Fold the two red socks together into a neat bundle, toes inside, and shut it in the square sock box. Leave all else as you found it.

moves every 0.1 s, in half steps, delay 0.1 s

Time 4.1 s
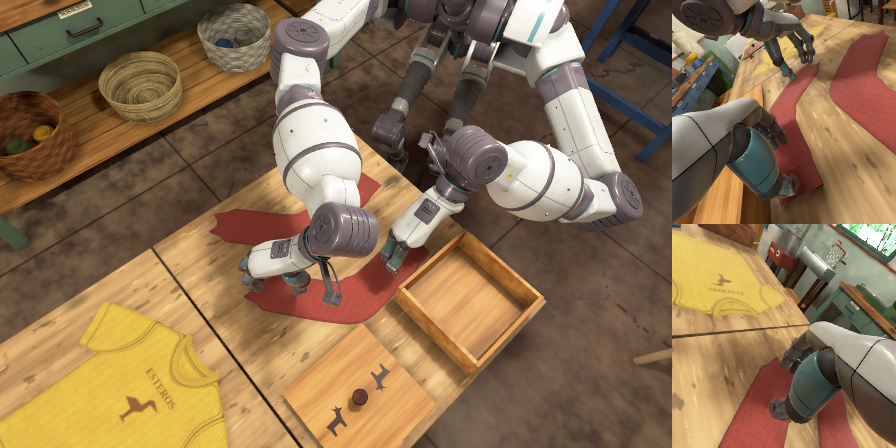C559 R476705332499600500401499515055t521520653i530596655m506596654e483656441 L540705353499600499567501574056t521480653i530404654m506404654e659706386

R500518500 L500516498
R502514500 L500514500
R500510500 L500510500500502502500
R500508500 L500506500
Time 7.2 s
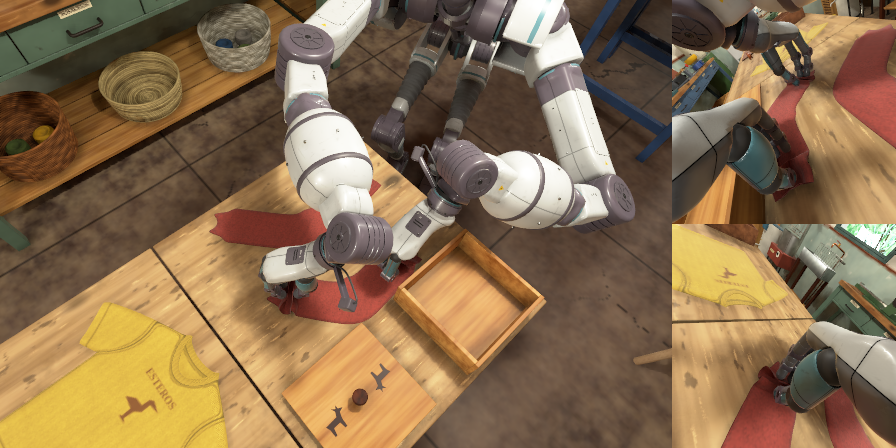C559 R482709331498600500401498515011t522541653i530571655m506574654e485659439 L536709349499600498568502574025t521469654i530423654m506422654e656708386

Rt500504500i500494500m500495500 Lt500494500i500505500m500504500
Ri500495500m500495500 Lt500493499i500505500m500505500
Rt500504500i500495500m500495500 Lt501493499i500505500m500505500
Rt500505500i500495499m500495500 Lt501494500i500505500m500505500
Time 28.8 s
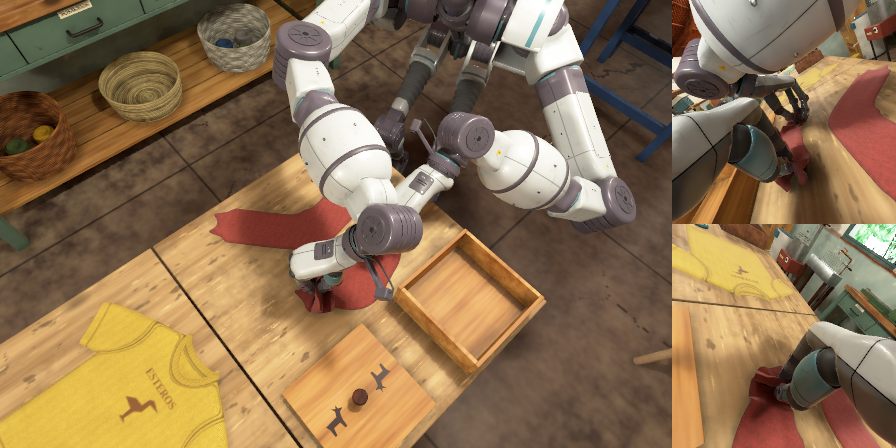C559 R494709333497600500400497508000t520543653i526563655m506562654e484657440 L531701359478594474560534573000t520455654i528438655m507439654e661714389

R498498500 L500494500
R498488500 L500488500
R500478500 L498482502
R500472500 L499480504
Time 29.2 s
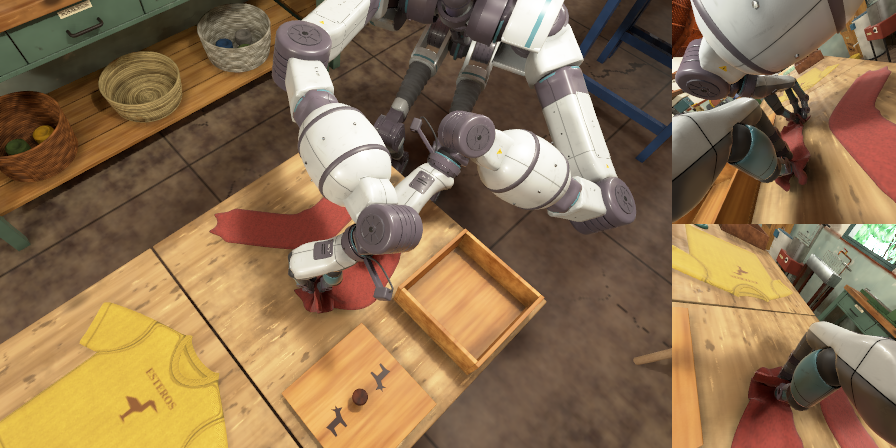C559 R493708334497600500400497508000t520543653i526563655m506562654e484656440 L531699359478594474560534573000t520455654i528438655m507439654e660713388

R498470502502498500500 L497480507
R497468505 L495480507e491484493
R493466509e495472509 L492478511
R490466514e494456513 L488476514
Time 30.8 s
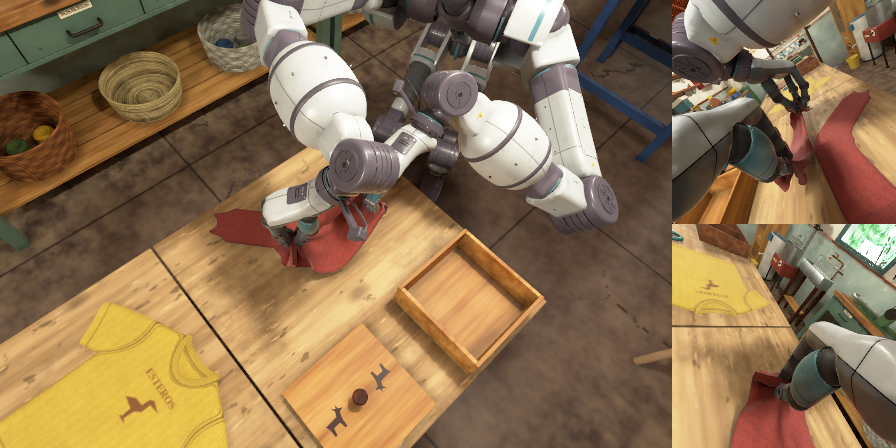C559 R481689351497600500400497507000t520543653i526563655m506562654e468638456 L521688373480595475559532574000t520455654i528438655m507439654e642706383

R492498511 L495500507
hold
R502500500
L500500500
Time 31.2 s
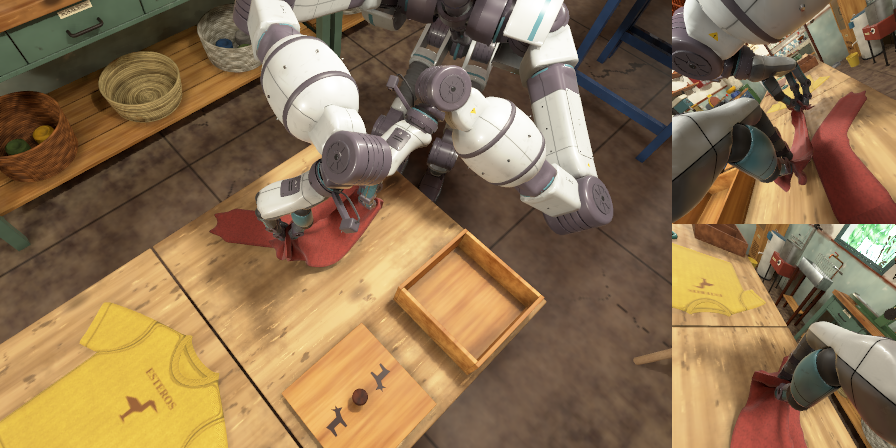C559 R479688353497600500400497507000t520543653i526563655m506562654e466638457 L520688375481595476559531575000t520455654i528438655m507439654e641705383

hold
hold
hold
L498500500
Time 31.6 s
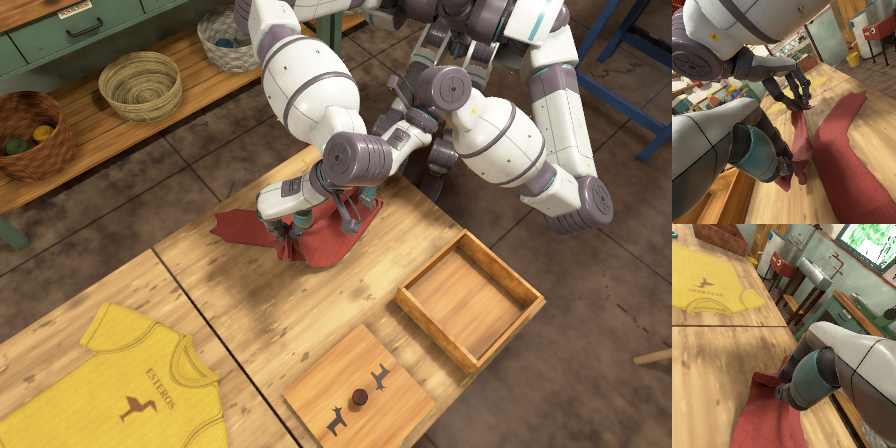C559 R479688353497600501400497507000t520543653i526563655m506562654e466638457 L520687375481595476559531575000t520455654i528438655m507439654e641705383

hold
hold
hold
hold
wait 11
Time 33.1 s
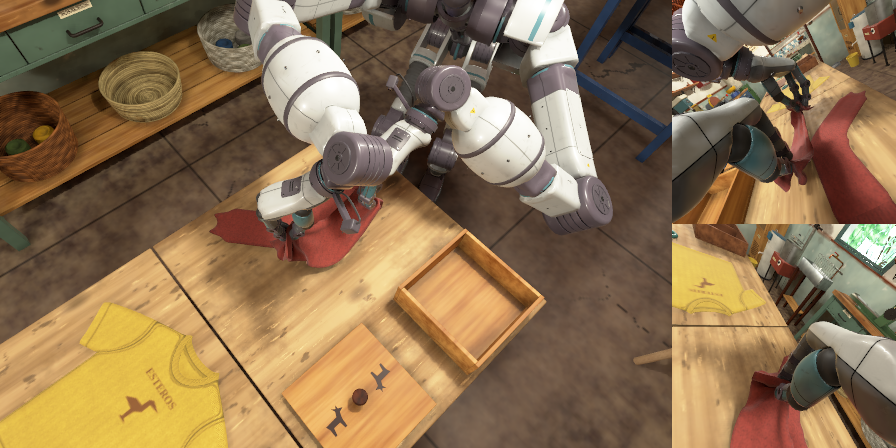C559 R480689353497600501400497507000t520543653i526563655m506562654e466638457 L520688375481595476559531575000t520455654i528438655m507439654e640705383

hold
hold
hold
hold
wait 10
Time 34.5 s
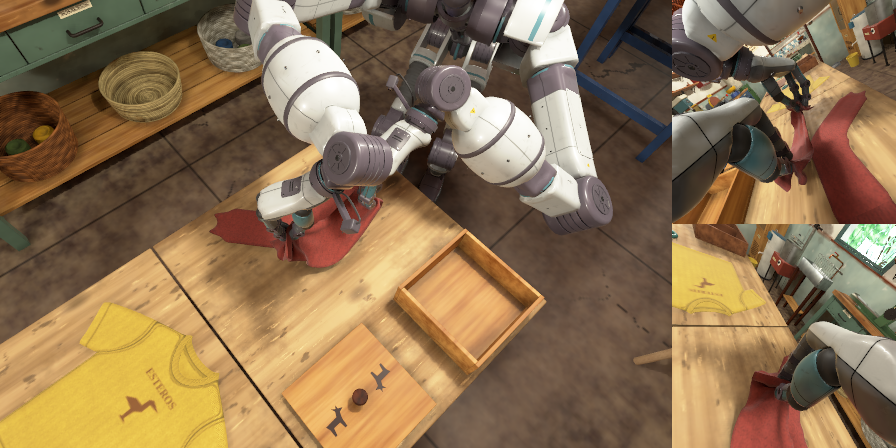C559 R480689353497600501400497507000t520543653i526563655m506562654e466638457 L520688375481595476559531575000t520455654i528438655m507439654e640705383

R497500507500502500500 L497500507
R492502513 L494502515502500500500
R489502518 L489504520
R485504520 L487504520502500500500
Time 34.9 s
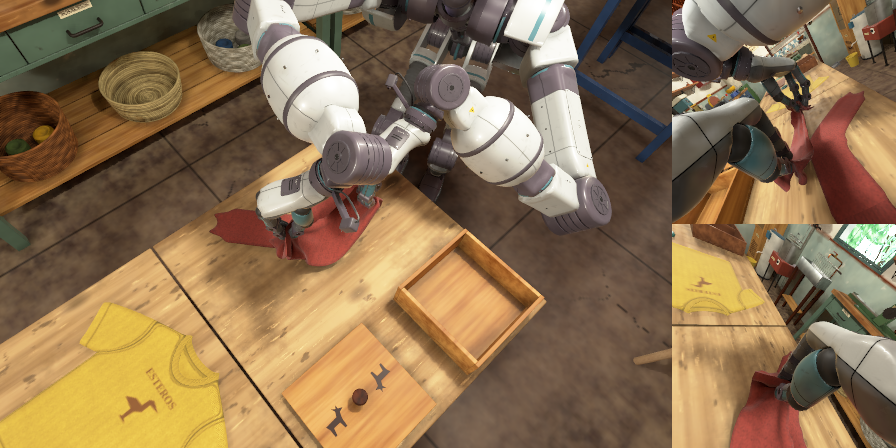C559 R479689355497600501400497508000t520543653i526563655m506562654e464638459 L519688377481595476559530575000t520455654i528438655m507439654e638706383

R483506523 L487506520502500498500
R483508523 L487508520504500497500e486496498
R483510523 L487512520504500497500
R485512522 L487514520504500497500
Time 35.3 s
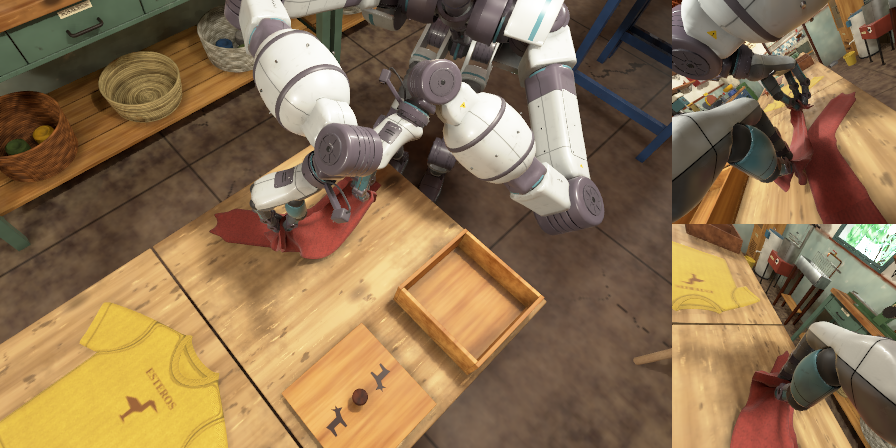C559 R475690359497600500400497508000t520543653i526563655m506562654e459638463 L516689381482596478559528576000t520455654i528438655m507439654e635705383

R487514522 L487518520504500497500
R487516520500502498500 L489518518504500497500
R489522518 L489522518504500497500
R488526516 L489526518504500497500
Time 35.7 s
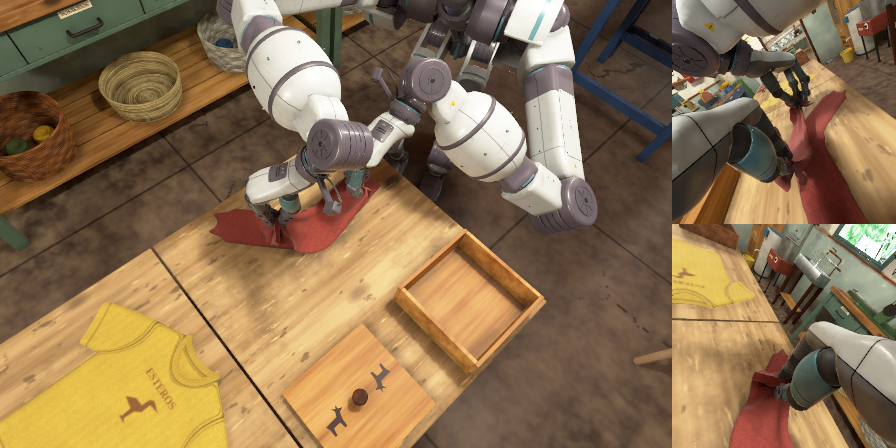C559 R472693364498600500400498509000t520543653i526563655m506562654e454640467 L514693385484597481560525576000t520455654i528438655m507439654e631707383

R490528514 L490528516504500497500
R490528514 L494528513504500497500
R492528513 L496528511504500497500
R494526511 L495526509504500497500
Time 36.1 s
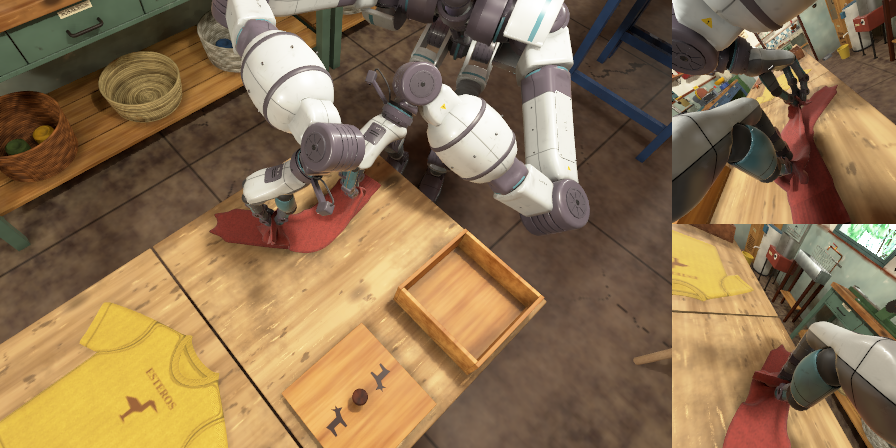C559 R470700367498600500400498509000t520543653i526563655m506562654e451643469 L512699389486598483560522577000t520455654i528438655m507439654e629711384

R495526509 L495522507503500495500
R497524507 L497520505
R497520507 L499518504504500497500e506504499
R499516504 L499516504
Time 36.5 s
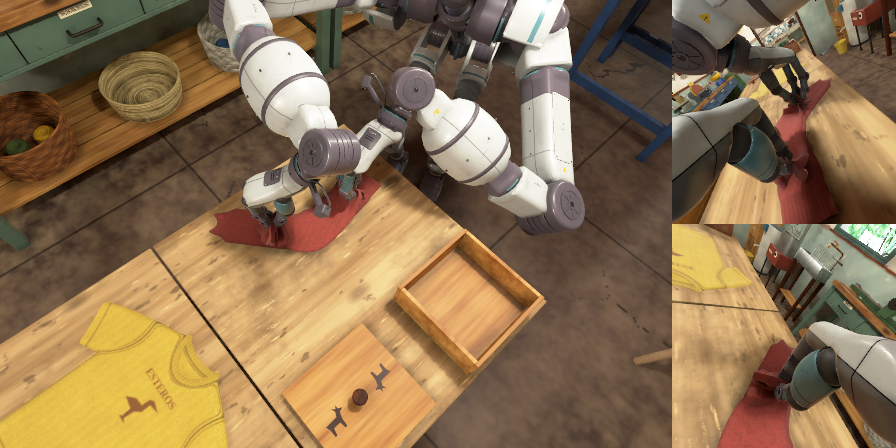C559 R469705369498600500400498509000t520543653i526563655m506562654e449645470 L511704390488598485561519577000t520455654i528438655m507439654e629712385

L500508502
hold
L500500500
hold
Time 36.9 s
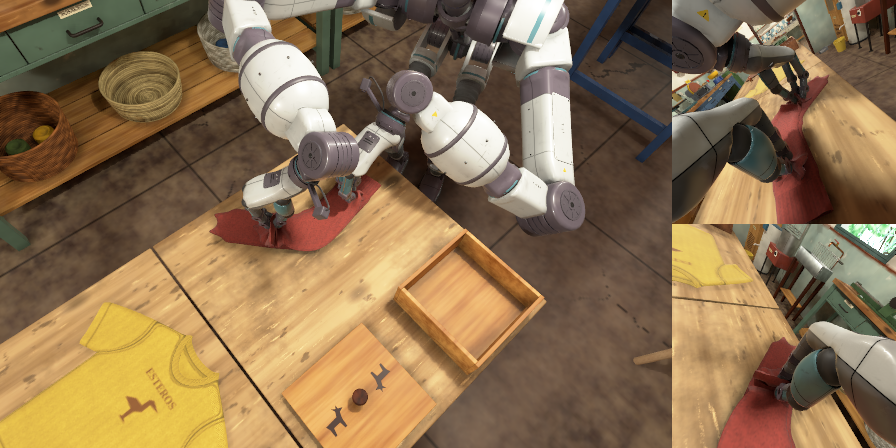C559 R469706369498600500400498509000t520543653i526563655m506562654e449646470 L511706391489598486561518577000t520455654i528438655m507439654e629713385

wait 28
R500502502
R500504502 L500502498503500495500
R500506500 L498506498509500493500
R500506500 L496508499511500492500
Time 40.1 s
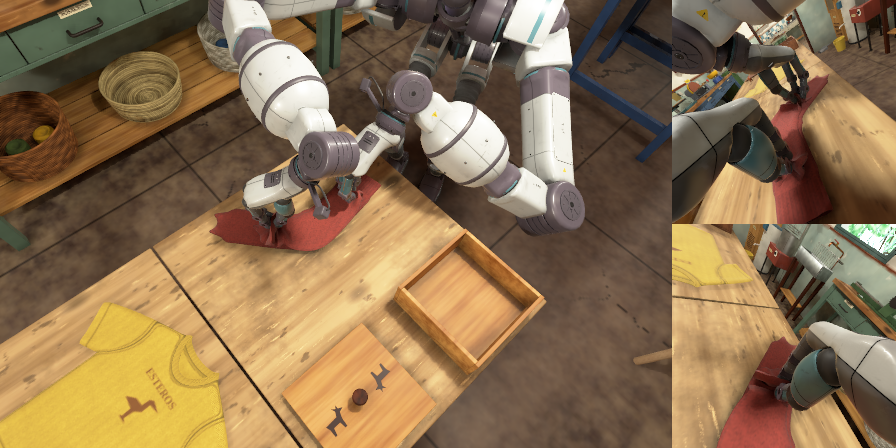C559 R469707370498600500400498509000t520543653i526563655m506562654e449646470 L511706391491599488561515578000t520455654i528438655m507439654e628712385

R500508502 L495508497513500490500
R498506502500498502500 L496506499511500490500
R498506500 L496506499509500493500
R500504500500500500500
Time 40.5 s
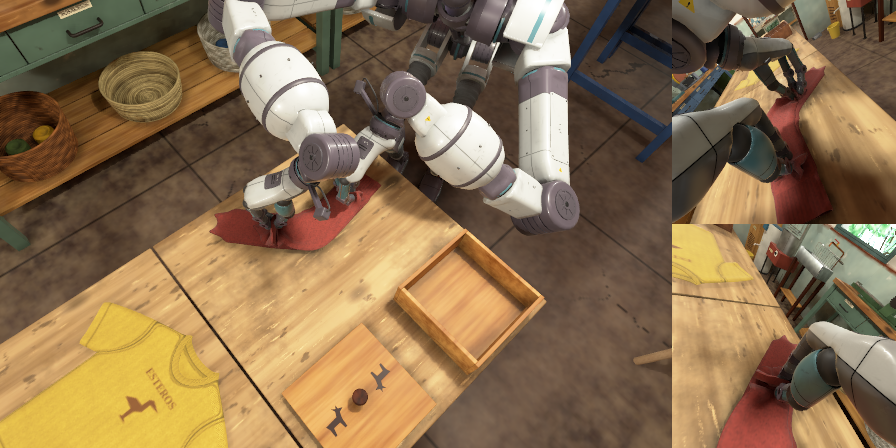C559 R469708370497600500400497508000t520543653i526563655m506562654e449646470 L510708391497600497562505579000t520455654i528438655m507439654e624712385

R500504500 L500502498502500498500
hold
L500502500
hold
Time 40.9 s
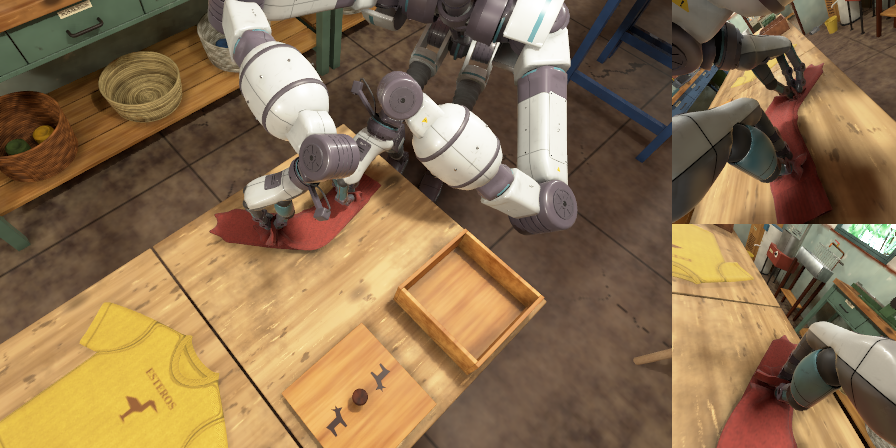C559 R469709370497600500400497508000t520543653i526563655m506562654e449647471 L510708391498600498562502579000t520455654i528438655m507439654e624711384

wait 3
R498502500t503519493i503488495m500501499 L502502502t504477491i501511495m500502497
R492502499t501490501i502518503m499523503 L505502505t502501498i502488502m499484501
R490502500t501462501i503546502m499545502 L505502507t501522499i501473501m499468502
R490502500t501457501i501552500m500549500 L505502509t501528501i500470500m499465502
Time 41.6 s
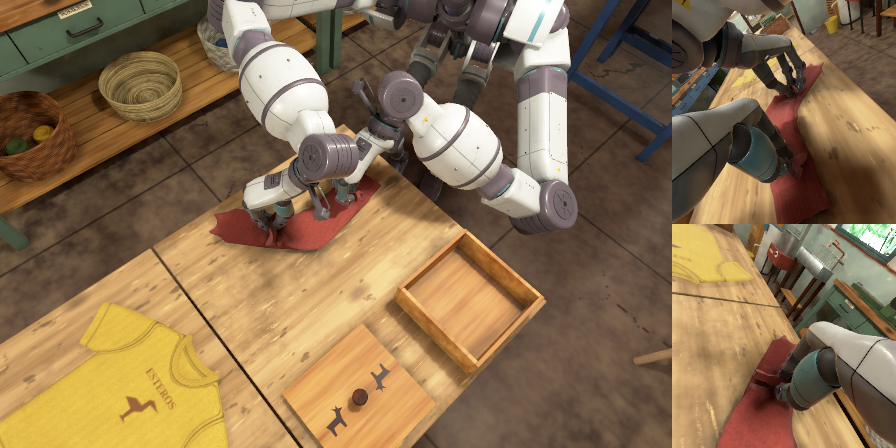C559 R468709370497600500400497508011t521541653i529570656m506575655e448647471 L511708391498600498562502579001t521453652i530433655m506431654e624712385

R490502502t501456497i501543495m501538497 L507500509t500527501i500477499m500478500
R488504502t501469495i501527493m501521497 L507500509t500513500i500486499m500491499
R490502500t500479495i500508498m500505499 L505500507
R490500500t502489496i500498501m500498500 L505500507t500501500
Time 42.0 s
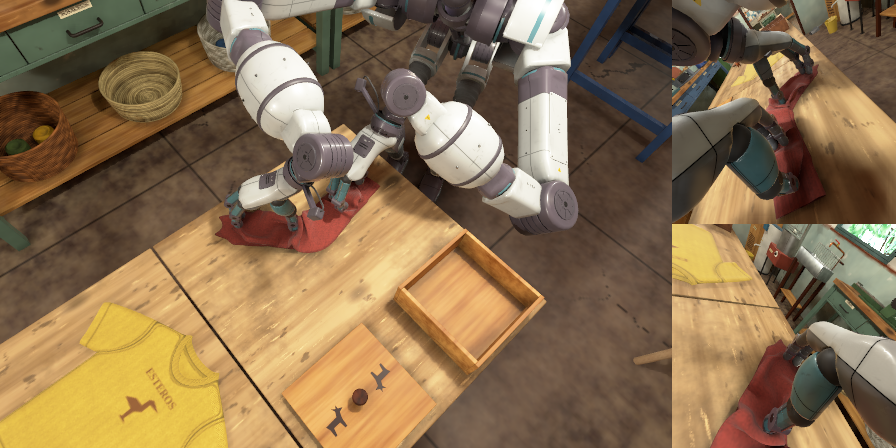C559 R466709370497600501400497508111t522491652i530623652m506621654e447647472 L513708393498600498562503579059t521482653i530404655m506402655e625712385

R490500502t502498499i500493503m500496501 L507500509i500499500
R490502502t499510503 L507500509
R490502502t498511504 L507500509
R490502500t498511503 L507502509
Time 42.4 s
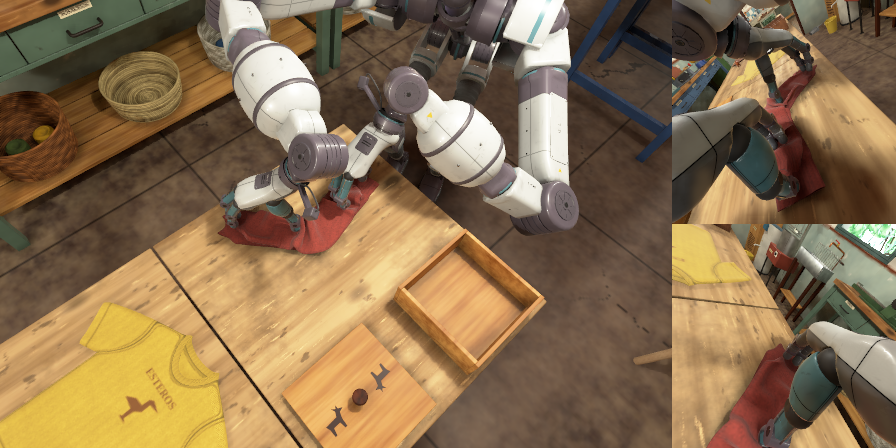C559 R464709370497600500400497508108t523489651i530618655m506617654e447647473 L514708395498600498562503579060t521483654i530402655m506402655e626713385

R490504500t499510502i500497500m500498500 L505504509
R490504502t500513502i500494501m500497500 L505504507
R488504502t500514502i500493501m500496500 L505502505
R488504502t501511501 L502502502
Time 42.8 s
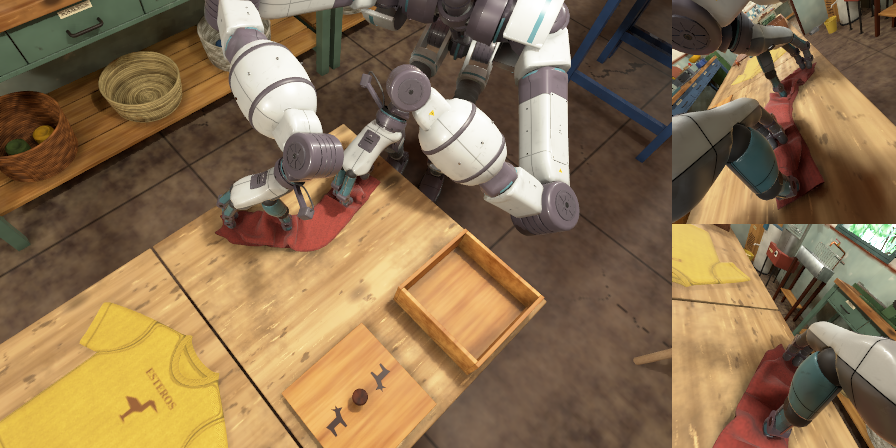C559 R462709370498600500400498508095t521499654i530614655m506615654e446647474 L515709397498600498562503579060t521482654i530402655m506402655e626713385

R488504500t501505500i500499499m500499500 L500504500
R488504500t501501500i500502499
R488504502i500502499m500499500 Lm500501499
R488502502t501501500
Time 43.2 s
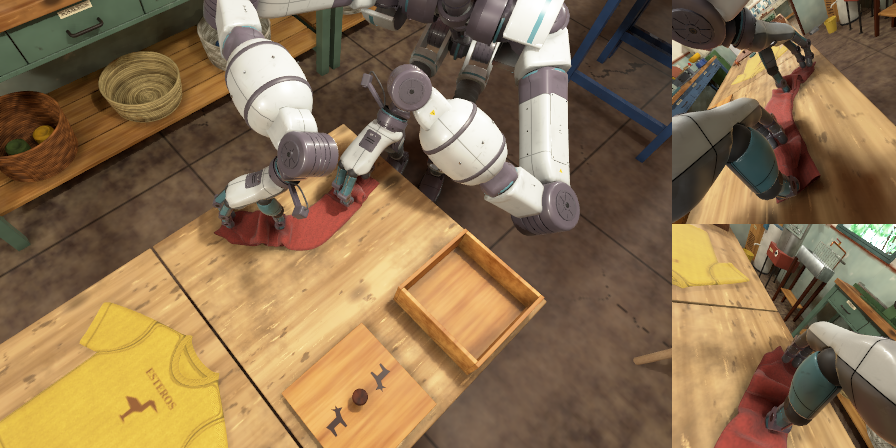C559 R459709371498600500400498508090t521502654i530612655m506613654e445648475 L516709397498600498562503579060t521482654i530402655m506402655e626714385

Rt501502500
R496504501t501497500i500505500m500504500
L500504500t501499499i500501499
Rt501497500
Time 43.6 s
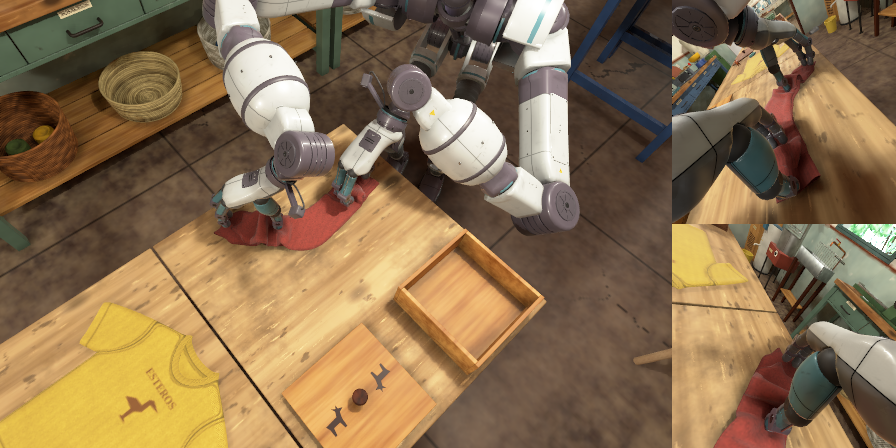C559 R458709371498600500400498508095t521500653i530615655m506615655e445648475 L516709397498600498562502579060t521482654i530402655m506402654e626714385

hold
hold
R500494500
R500486498t501499499
R500484498t501500499 Lt500500501i500500501m501500501
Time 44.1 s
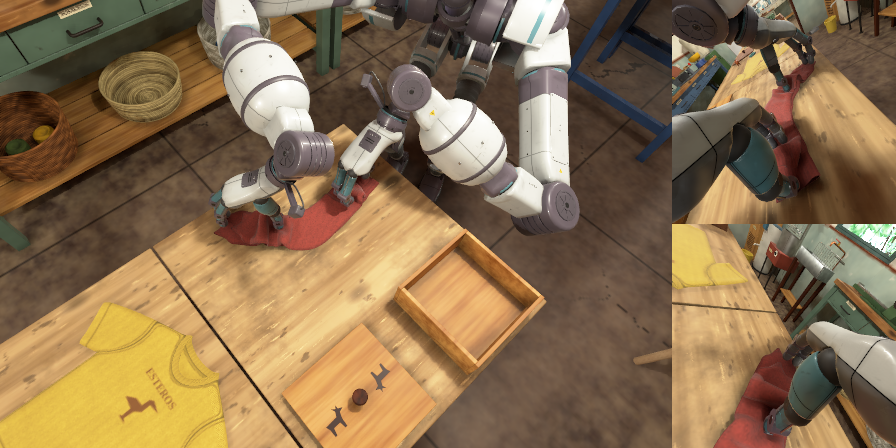C559 R458708371498600500400498508098t521498653i530617655m506617654e445647475 L516709397498600498562502579059t522482653i530402654m506402654e626714385

R500486500t500501500
R500492500
Lm500499500
Lt500501500
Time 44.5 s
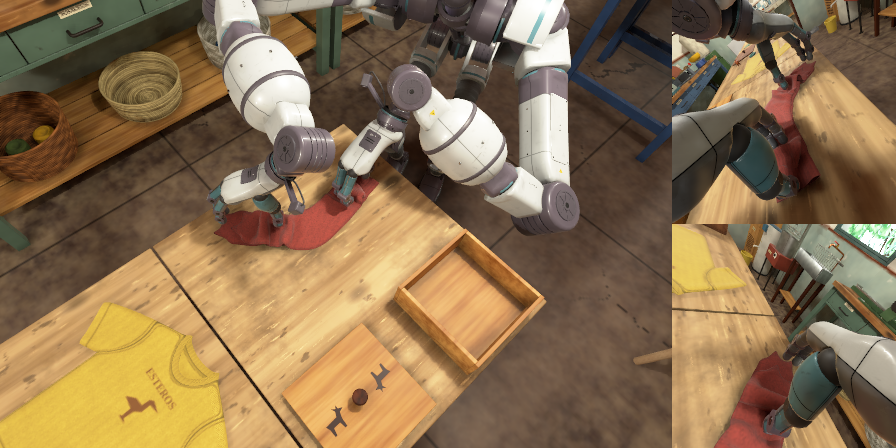C559 R458705371497600500400497508098t522499653i530617655m506617654e445646475 L516709397498600498562502579059t522481653i530402655m506402655e626714385

hold
R500500500t499501500i500499500m500499500
R504498501t499505500i500496500m500496500 Lm499500500
R508496501500502500500t500508500i500493500m500492500 Lt500501500
R512496500t500510500i500490500m500490500
R512496500500502500500t500511500i500489500m500489500
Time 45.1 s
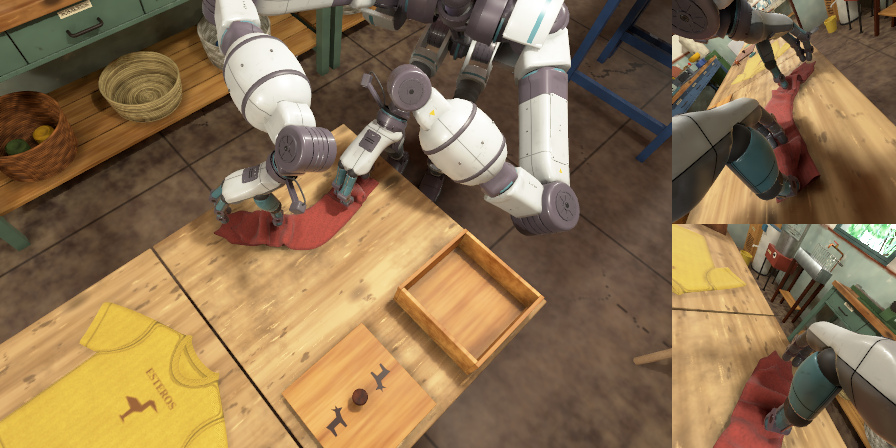C559 R459705371497600500400497509086t521504653i530612655m506611655e446646475 L516709397498600498562502579059t521482653i530402655m506402654e626714385

R514498502500502500500t500511500i500489500m500489500 Li501500499
R514498502500502500500t500510500i500489500m500489500
R514502500t500508500i500495500m500495500
R512506500t500502500i500496500m500496500 Li500499500
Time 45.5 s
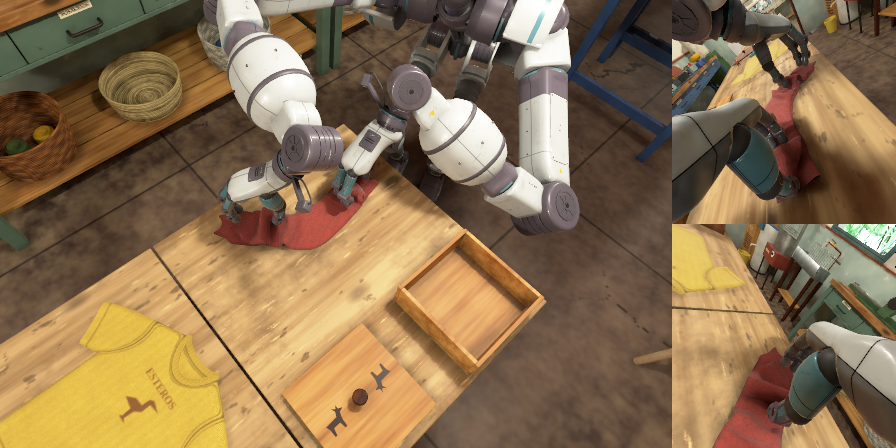C559 R462704371497600500401497511060t521517653i530598655m506597655e446645474 L516709397498600498562502579059t521482653i531402654m505402654e626714385

R510510500t500502500
R508510501i500497500 Lt500502500
R506506499t500499500i500499500 Li499500501
Rt500501500
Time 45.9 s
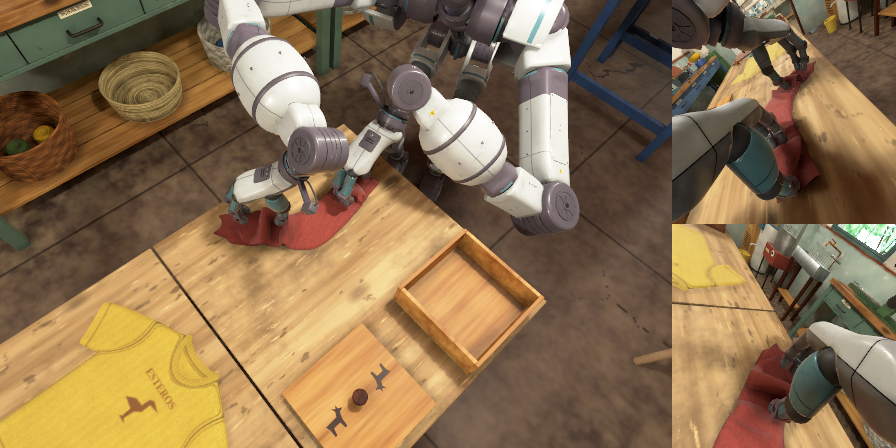C559 R464706372497600500401497510055t522520653i530595655m506595655e447646473 L516709397499600498562502579060t521482653i530402654m505402654e626714385

Lm501499501
hold
Lt500501500
R500502500
R500504500
hold
